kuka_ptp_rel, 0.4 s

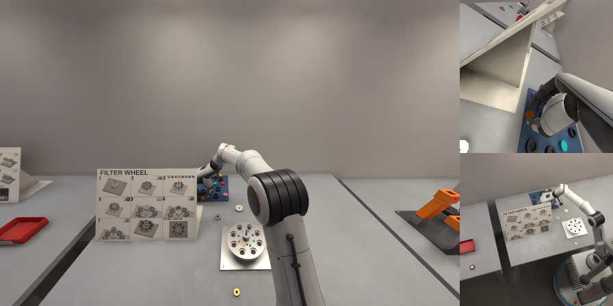R joints -14 31 79 21 66 -96, 670 287 40, 0 -1 -100, 27 96 -1, 27, tips 21 42 177, 34 91 178, 9 91 178, -14 57 94, -30 56 85. Torso joints 384. Base. Camera 33 155 629, 88 -2 -47, -3 -100 0

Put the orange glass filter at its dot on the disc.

PTP_REL {A1 0.06, A2 0.61, A3 1.14, A4 1.29, A5 -1.61, A6 -0.88}
GRIP(27.3)
